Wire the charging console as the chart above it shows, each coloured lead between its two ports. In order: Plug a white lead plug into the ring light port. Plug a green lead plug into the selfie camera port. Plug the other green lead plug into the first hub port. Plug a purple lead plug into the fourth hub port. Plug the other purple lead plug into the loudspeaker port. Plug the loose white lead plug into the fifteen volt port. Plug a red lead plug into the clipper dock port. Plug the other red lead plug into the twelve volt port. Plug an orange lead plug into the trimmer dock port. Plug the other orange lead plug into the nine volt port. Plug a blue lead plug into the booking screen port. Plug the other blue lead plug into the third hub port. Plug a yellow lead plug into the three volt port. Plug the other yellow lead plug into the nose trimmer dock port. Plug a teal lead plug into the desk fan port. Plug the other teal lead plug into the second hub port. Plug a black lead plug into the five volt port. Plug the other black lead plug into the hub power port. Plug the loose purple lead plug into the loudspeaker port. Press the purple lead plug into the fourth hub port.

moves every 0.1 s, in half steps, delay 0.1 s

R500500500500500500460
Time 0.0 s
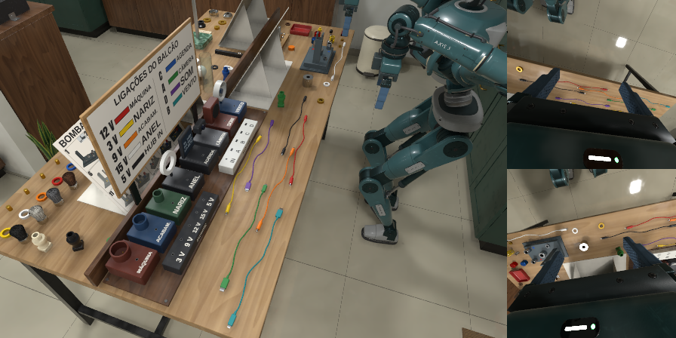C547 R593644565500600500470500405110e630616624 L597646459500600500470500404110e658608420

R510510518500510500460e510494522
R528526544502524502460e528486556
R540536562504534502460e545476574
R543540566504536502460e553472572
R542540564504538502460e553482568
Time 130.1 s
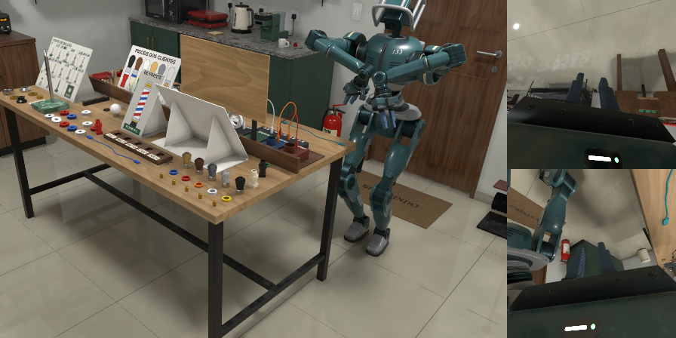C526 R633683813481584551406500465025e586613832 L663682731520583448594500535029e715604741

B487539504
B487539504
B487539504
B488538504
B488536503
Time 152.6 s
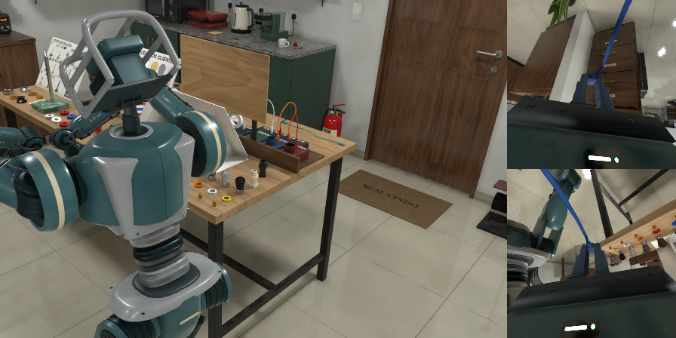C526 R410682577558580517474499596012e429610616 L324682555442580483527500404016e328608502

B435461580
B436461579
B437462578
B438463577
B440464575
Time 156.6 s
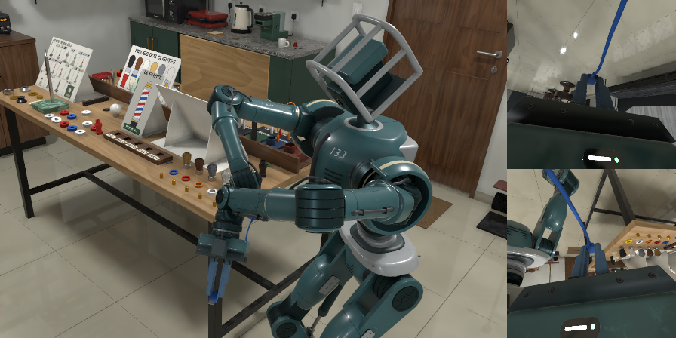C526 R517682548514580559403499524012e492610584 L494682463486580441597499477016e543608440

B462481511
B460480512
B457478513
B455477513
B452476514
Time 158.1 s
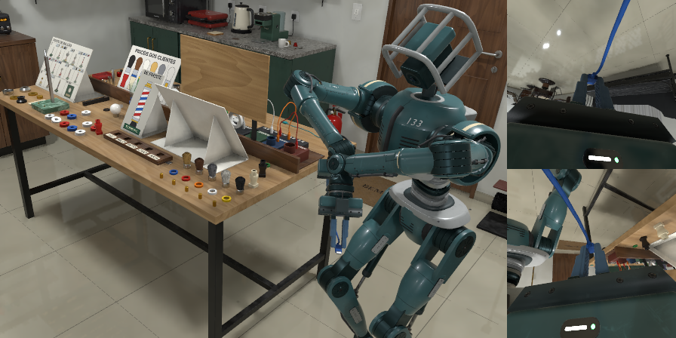C526 R581682602504580560400499508012e551610633 L573682515496580440600500493016e625608499

B433466519
B433466519
B433466520
B433466520
B432465520
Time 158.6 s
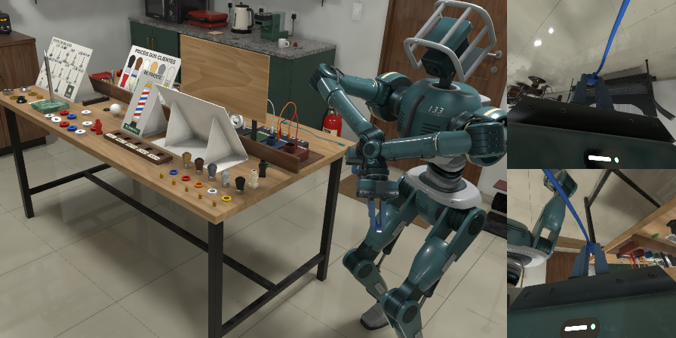C526 R607682630499580560400499500012e574610658 L605682542501580440600499500016e658608530

B432465519
B432466520
B433466520
B433466519
B434466519
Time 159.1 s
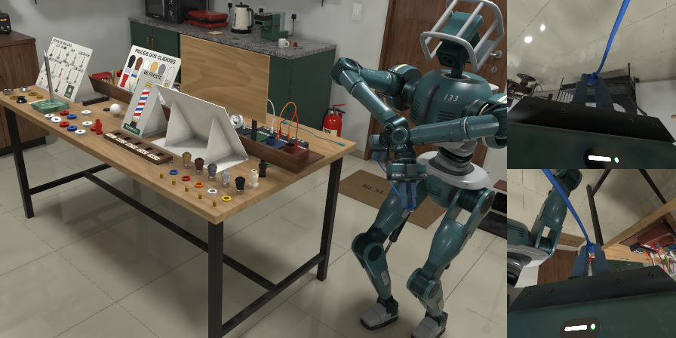C526 R631682659495580560400499493012e596610685 L636682571505580440600500508016e689608564

B435467519
B436468519
B437468518
B438468518
B440469518
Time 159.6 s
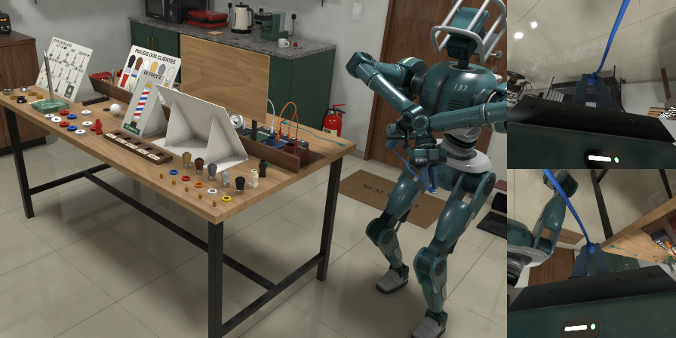C526 R652682689491580559401499486012e615610713 L663682602509580440599500515016e716608598

B441471517
B443472516
B445472516
B448473515
B450475515
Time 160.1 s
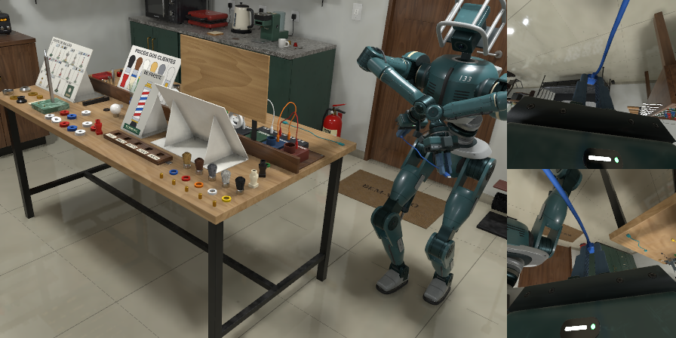C526 R668682717487580559402499479012e631610738 L685682631513580441598500521016e739608630

B452476514
B454477513
B457479512
B461480512
B463482511
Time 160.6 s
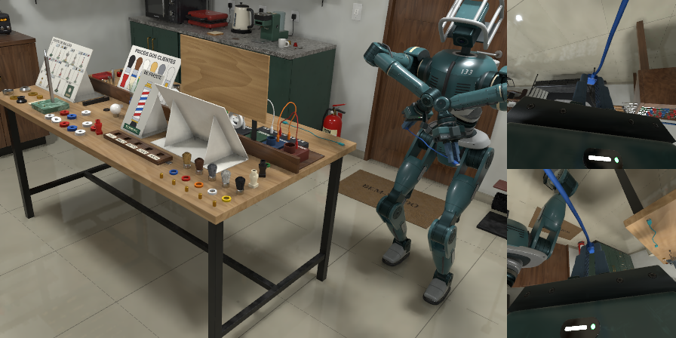C526 R680682741484580558403499474012e642610760 L702682655516580442596500526016e755608657

B466483510
B469485509
B472486508
B475488507
B478489506
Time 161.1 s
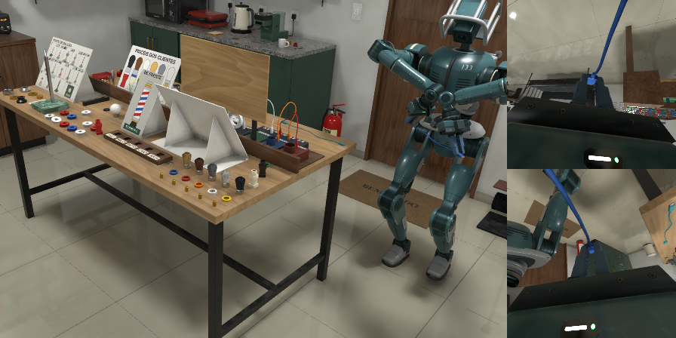C526 R688682757482580557404499471012e649610775 L713682672518580442595499530016e766608677

B482491505
B485493504
B489494504
B492496503
B495498501
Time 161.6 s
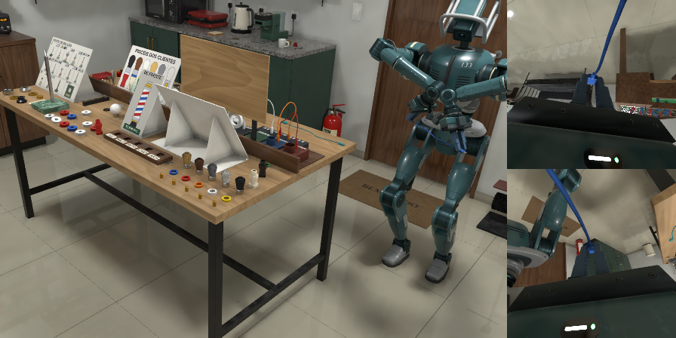C526 R692682766481580557405499469012e652610783 L718682682520580443595500532016e772608687

hold
hold
hold
hold
B500499500
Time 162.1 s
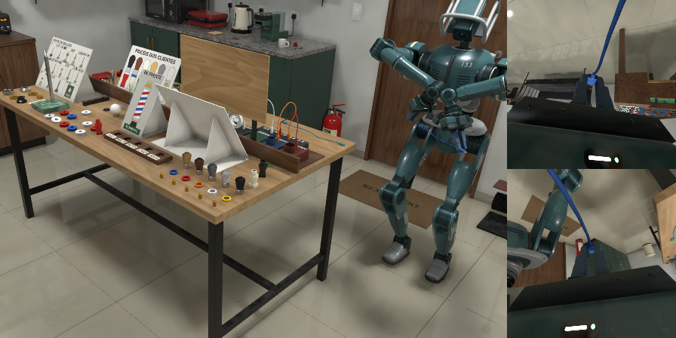C526 R693682767481580557405499469012e653610784 L719682683520580443595499532016e772608688

B500497500
B500495500
B501493500
B501491500
B502489500
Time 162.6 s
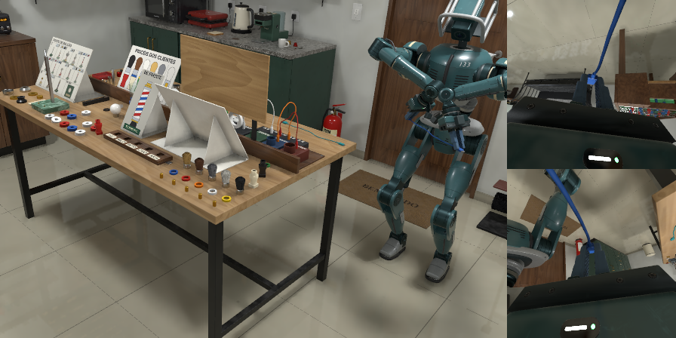C526 R691682768481580557405499469012e651610785 L717682684520580443595499532016e771608690

B502488500
B502486500
B502484500
B502483500
B502481500
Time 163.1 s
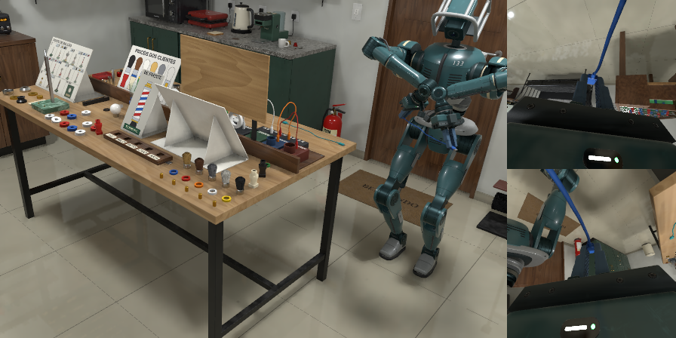C526 R684682773481580557405499469012e645610789 L711682689520580443595499532016e765608694

B503479500
B503478500
B503477500
B503475500
B504473500
